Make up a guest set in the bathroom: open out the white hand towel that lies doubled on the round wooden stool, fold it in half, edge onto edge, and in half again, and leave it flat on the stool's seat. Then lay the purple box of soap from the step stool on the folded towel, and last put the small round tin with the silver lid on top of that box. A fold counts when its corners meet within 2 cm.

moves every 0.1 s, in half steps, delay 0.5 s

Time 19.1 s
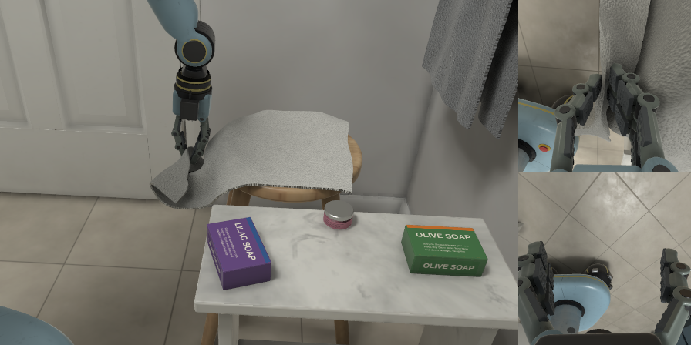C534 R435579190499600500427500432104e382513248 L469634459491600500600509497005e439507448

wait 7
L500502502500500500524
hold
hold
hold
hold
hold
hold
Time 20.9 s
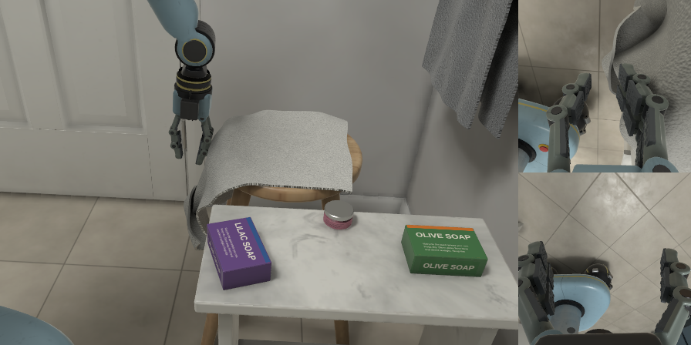C534 R435579190499600500427500432104e382513248 L469634459491600500600509497030e439507448

L512434501514500499500
L528442501516500498500
L546450501517502494500
L558456500519502490500
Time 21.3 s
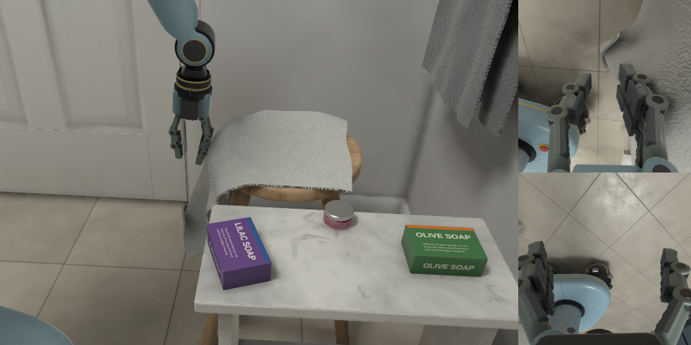C534 R435579190499600500427500432104e382513248 L469633459491600500600509498030e439506449

L564458499520502484500
L562462499518504480500
L538476498510502485500
L514494499
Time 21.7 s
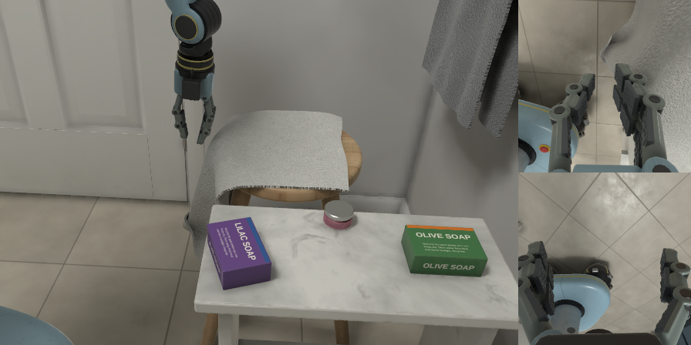C534 R435579190499600500427500432104e382513248 L472620460493599510600507497022e445491456

hold
hold
hold
hold
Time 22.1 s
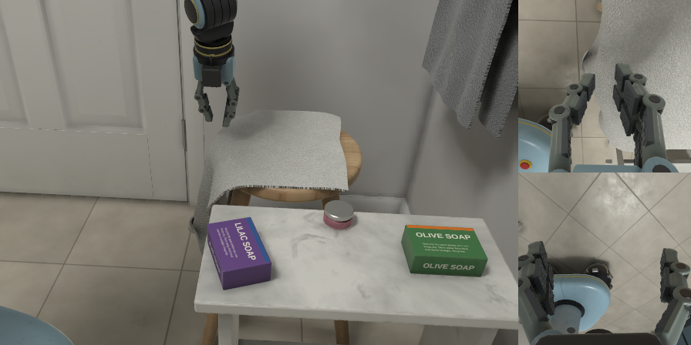C534 R435579190499600500427500432104e382513248 L485611460504597524600497496022e456481455

hold
R500506500 L500506502
R500520500e502516498 L500516502e506510499
R500536500e500538498 L498532502e508524497
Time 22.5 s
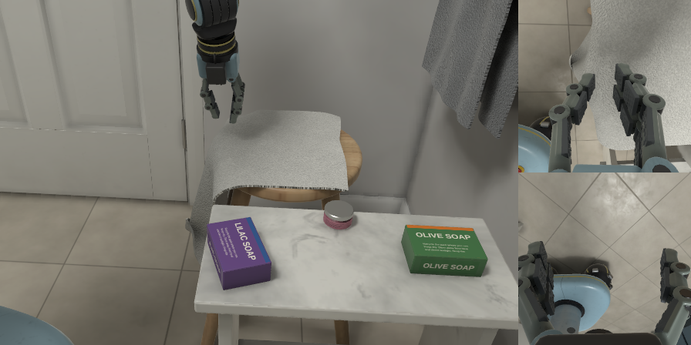C534 R435579190499600500427500432104e382513248 L487610460507597525600494496022e458480455

R498550502502500502500e500552500 L500546500e507538495
R500546500e500554500 L500548500e507540495
R500536498500500500500e498556502 L502540500e517530494
R502520498e498540502 L502526498e515516496
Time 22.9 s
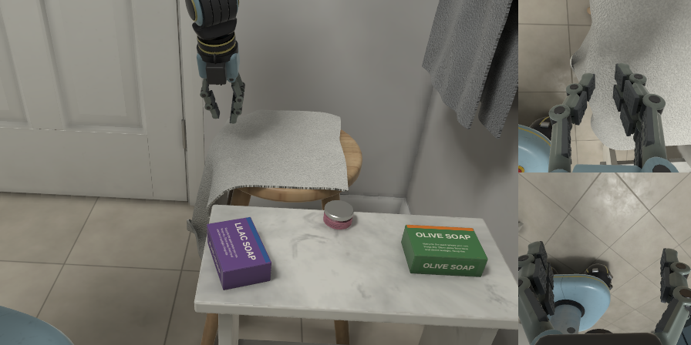C534 R435580190499600500427500432104e382513248 L487610460507597525600494496022e457481455

R500506498 L502510498
hold
hold
hold
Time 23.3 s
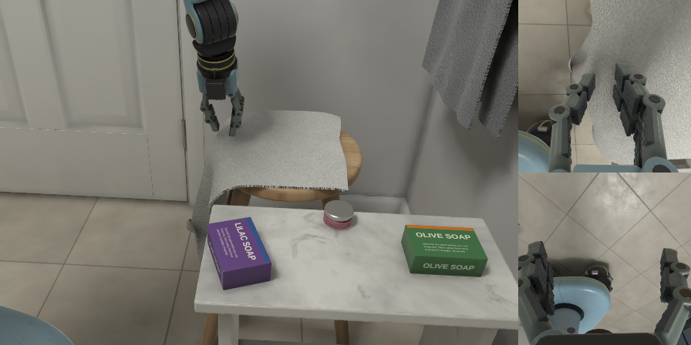C534 R435589191498600501427500432104e382522248 L487618460507597525600494496022e457489455

hold
hold
hold
hold
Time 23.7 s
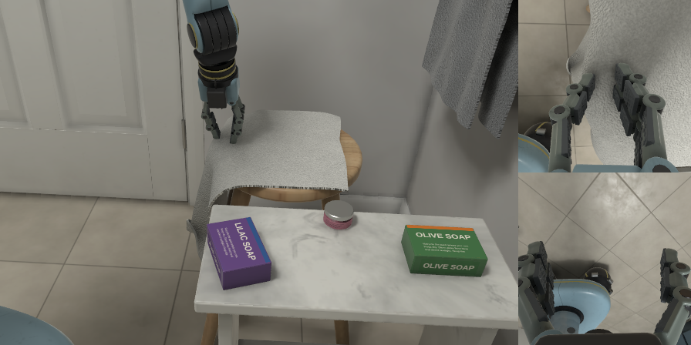C534 R435590190499600501427500432104e382527248 L487621460507597525600494495022e459491454

hold
hold
hold
hold
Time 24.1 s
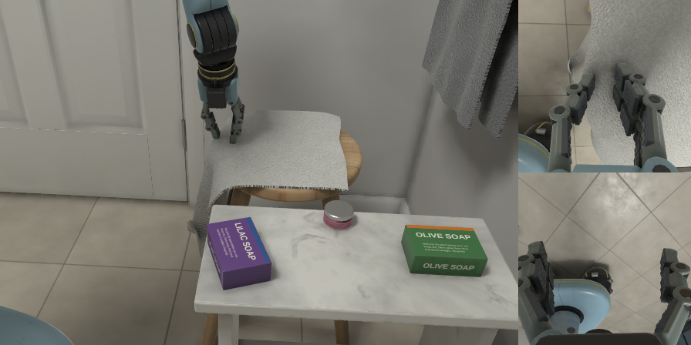C534 R435591190499600501427500432104e382527248 L487621460507597525600494496022e459491454

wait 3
L500504500
L502508500
L502512500
L500514500
L500516500
L500502500
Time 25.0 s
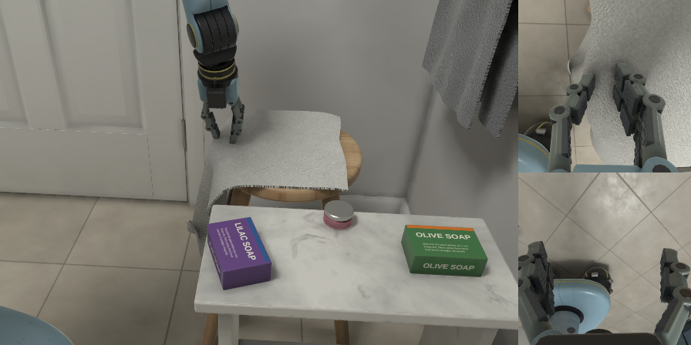C534 R435591190499600501427500432104e382527248 L487621460507597525600494496022e459491454

hold
hold
hold
hold
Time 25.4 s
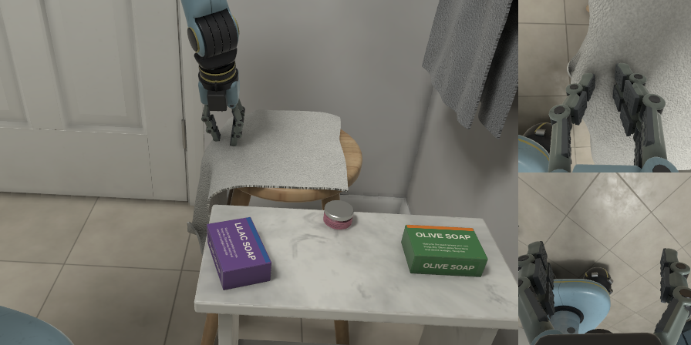C534 R435591190499600501427500432104e382527248 L487622460507597525600494496022e457493454

hold
hold
hold
hold
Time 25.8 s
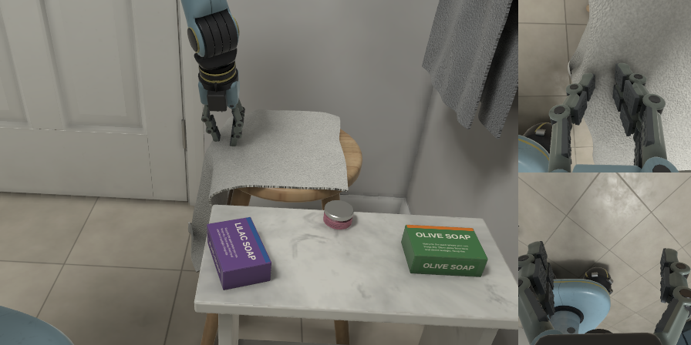C534 R435591190499600501427500432104e382527248 L487622460507597525600494496022e457493454

hold
hold
hold
hold
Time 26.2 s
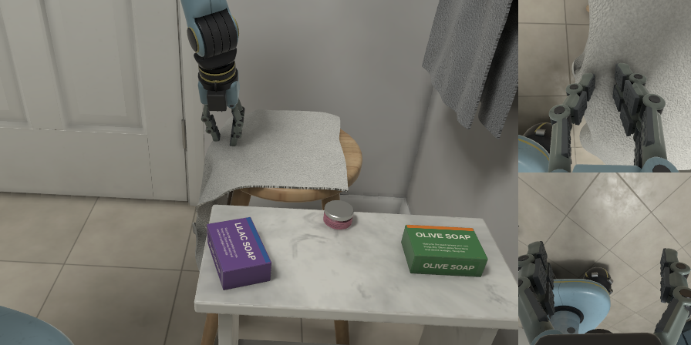C534 R435591190499600501427500432104e382527248 L487622460507597525600494496022e457493454

hold
L500506500
hold
L502504500
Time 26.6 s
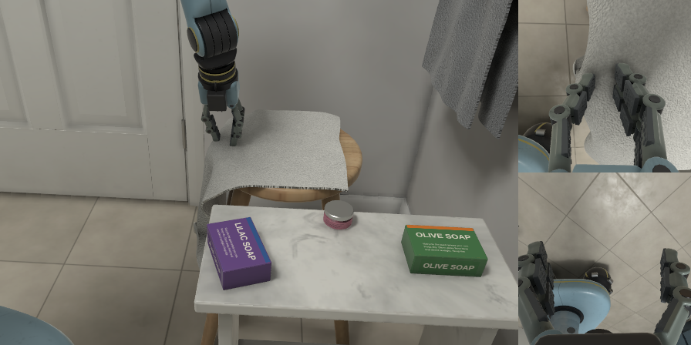C534 R435591190499600501427500432104e382527248 L487622460507597525600494496022e457493454

L522506500
L544504499
L559504498
L562504499
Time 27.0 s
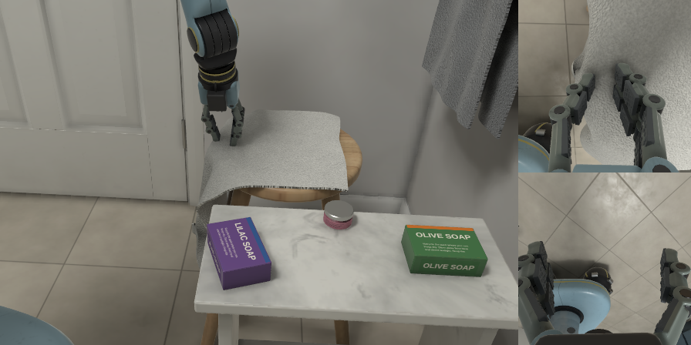C534 R435591190499600501427500432104e382527248 L487622460507597525600494496022e457493454

L561502498
L561502498500498498500
L561502498
L559502498
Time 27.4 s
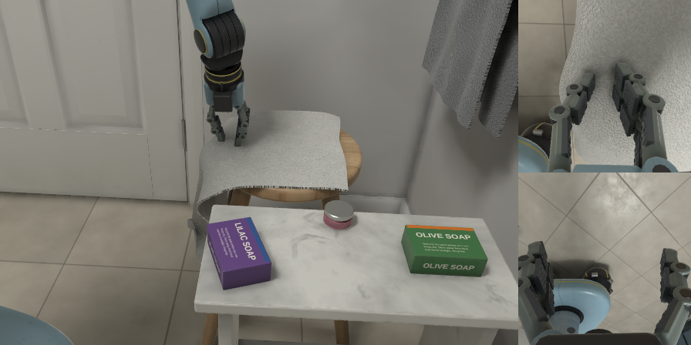C534 R435591190499600501427500432104e382527248 L491622460506597525600495496021e458494453

L559502498
L559504498
L559504498502498498500
L559502498
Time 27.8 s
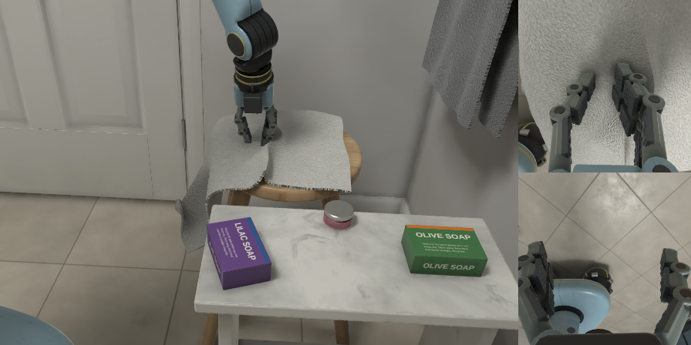C534 R435591190499600501427500432104e382527248 L504623459506597525600495496021e462499450

L559502498
L560502500
L558502500
L558502500
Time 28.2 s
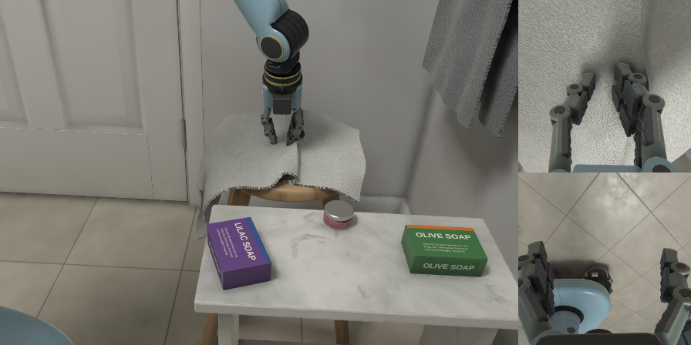C534 R435591190499600501427500432104e382527248 L517623459506597525600495497021e464505446

L560502500500498498500
L556504500
L536504500
hold
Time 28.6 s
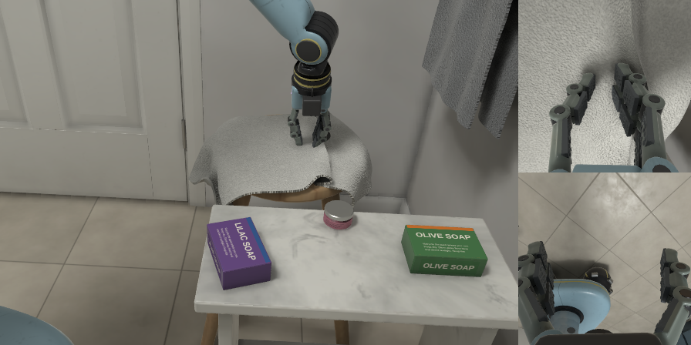C534 R435591190499600501427500432104e382527248 L529623458506597525600495498021e468513439

hold
L502502502
hold
hold
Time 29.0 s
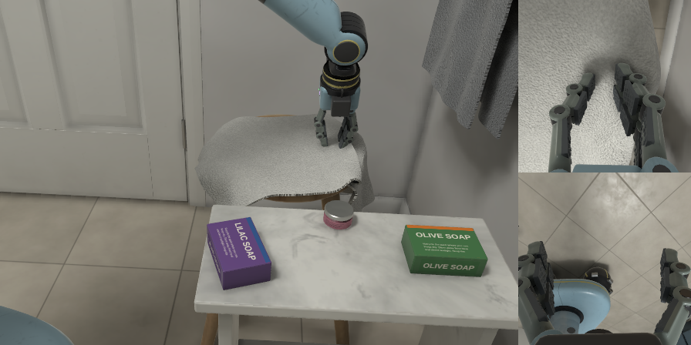C534 R435591190499600501427499432104e382527248 L541623458506597524600495499022e477521425

hold
hold
hold
hold
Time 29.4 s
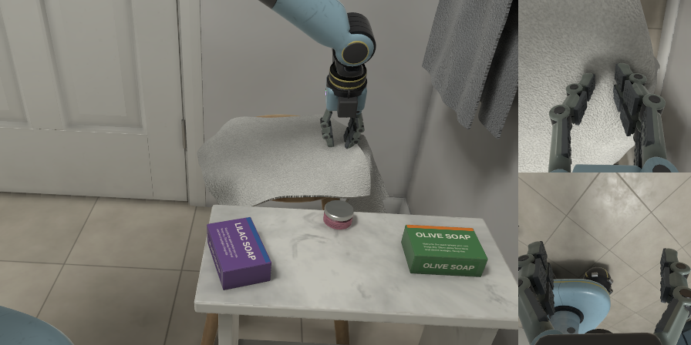C534 R435591190499600501427500432104e382527248 L543623458506597525600494498022e478521422

hold
hold
hold
hold
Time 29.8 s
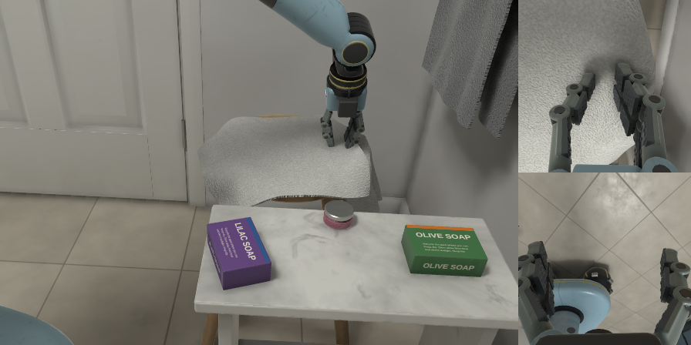C534 R435591190499600501427500432104e382527248 L543623458506597525600494498022e478521422

hold
hold
hold
hold
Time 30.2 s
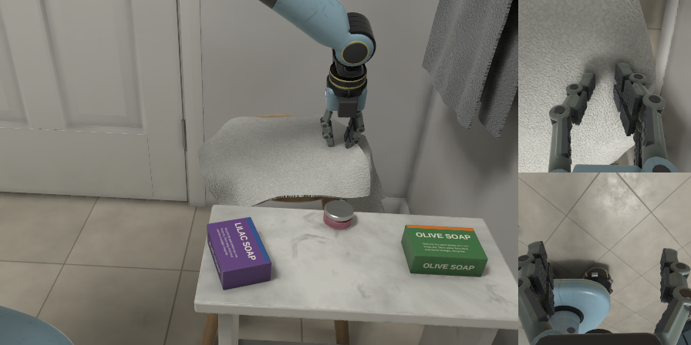C534 R435591190499600501427500432104e382527248 L543623458506597525600494498022e478521422

hold
hold
hold
hold
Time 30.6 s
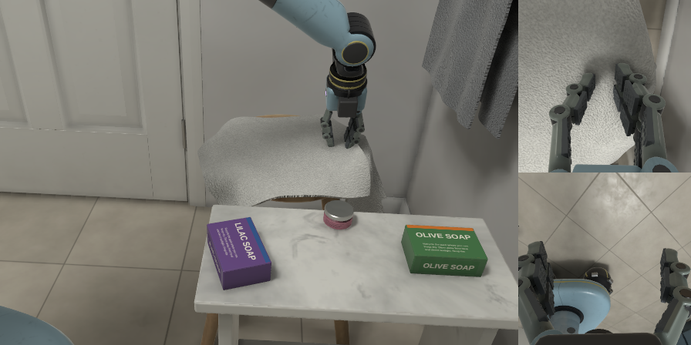C534 R435591190499600501427500432104e382527248 L543623458506597525600494498022e478521422

hold
hold
hold
hold
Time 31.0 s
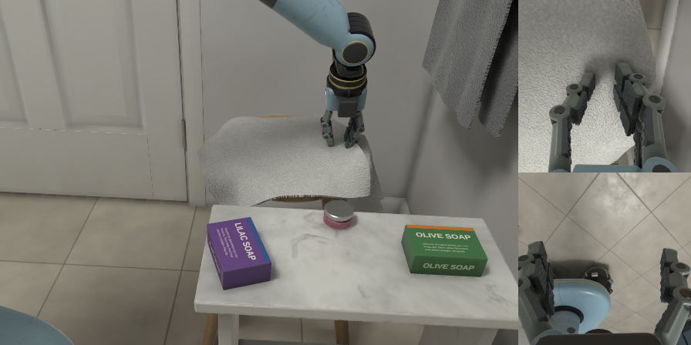C534 R435591190499600501427500432104e382527248 L543623458506597525600494498022e478521422

hold
hold
hold
hold
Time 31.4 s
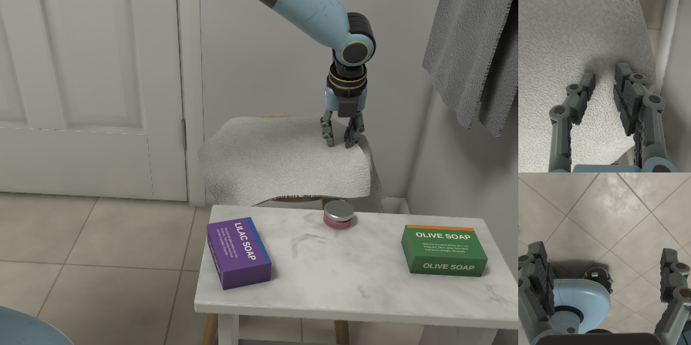C534 R435591190499600501427500432104e382527248 L543623458506597525600494498022e478521422

hold
hold
hold
hold
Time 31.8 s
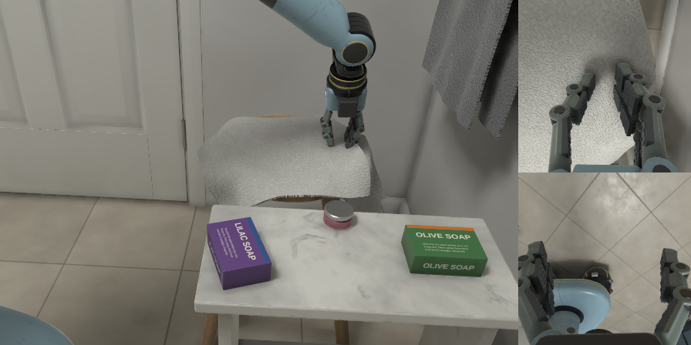C534 R435591190499600501427500432104e382527248 L543623458506597525600494498022e478521422

hold
L482486498500496500540
L458472494496494502540
L431474489491492505540
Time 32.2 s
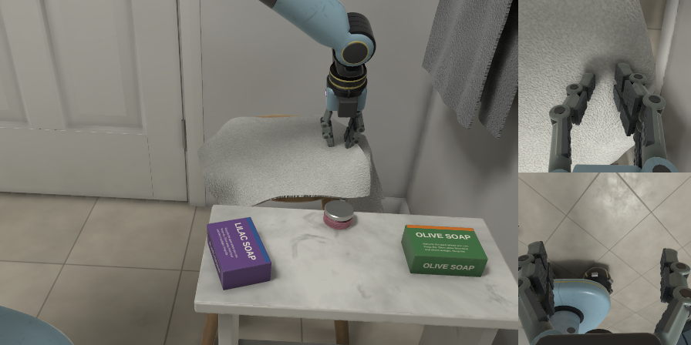C534 R435591190499600501427500432104e382527248 L543623458506597525600494498022e478521422

L417484483487488507540
L408492480485486506535
L405494482485484508500
L435498489489488507500
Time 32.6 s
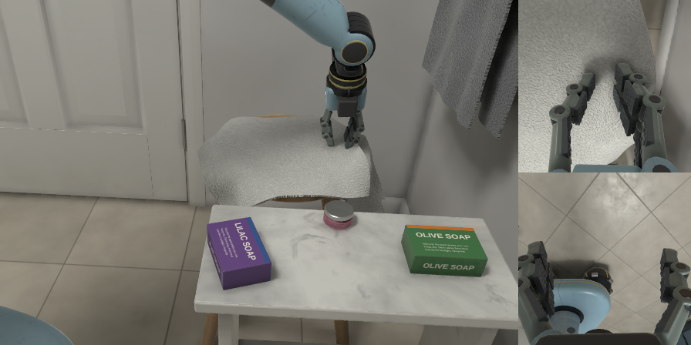C534 R435591190499600501427500432104e382527248 L542622458506597525600494500023e476520426

L474500495
hold
L500502498
hold
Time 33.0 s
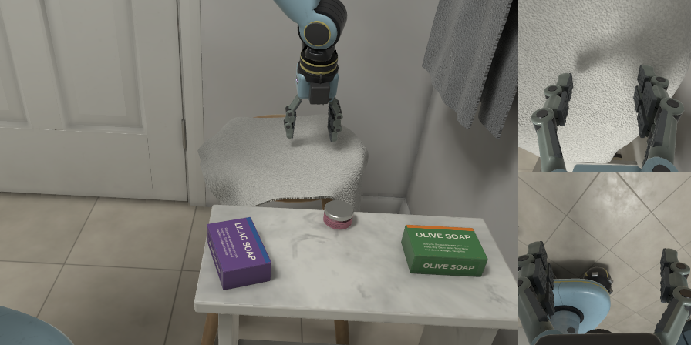C534 R435591190499600501427500432104e382527248 L526617455502598519600496508073e470503443

hold
hold
R500500500 L500500500
R500490500e500488500 L500492500e502486502
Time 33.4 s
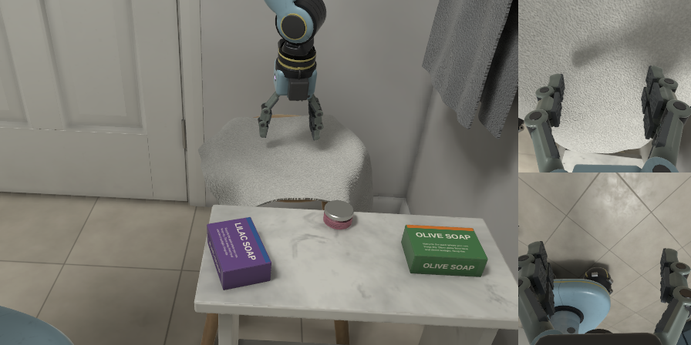C534 R435591190499600501427500432104e382527248 L518616454499599515599499513080e470497446

R500474498e500468500 L502478498e498474502
R500458498e500452500 L502462500498500500500e500460504
R500448498e500448500 L500452500e506442505
R500450500e500450502 L500452500e506442505
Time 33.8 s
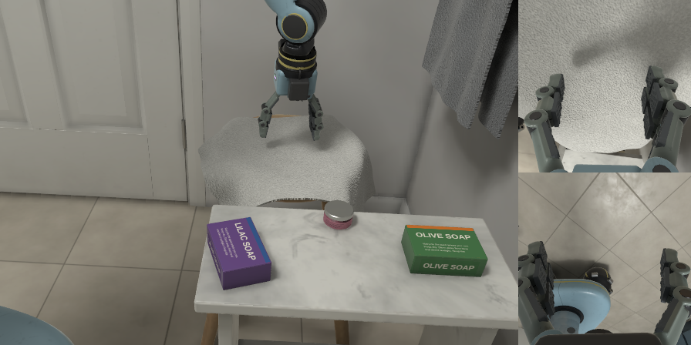C534 R435591190499600501427500432104e382527248 L518616453498599515599500513080e470497446

R500460500500500500500e500452502 L500460500e500456504
R500466500e500452500 L498464500e496464504
R500464500e500450500 L498464500e496460504
R500462500e500450500 L500462500e496460504
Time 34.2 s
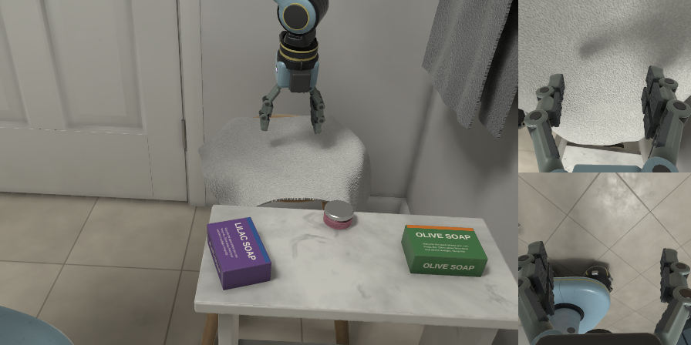C534 R435585190499600501427500432104e382521248 L518611453499599514599500513080e470492447

R500464500e500450500 L500464502e496462504
R498468502e500450500 L498466502e494464503
R498476502e502446498 L498474502502500500500e488478503
Re502460498 L500486502e488492501
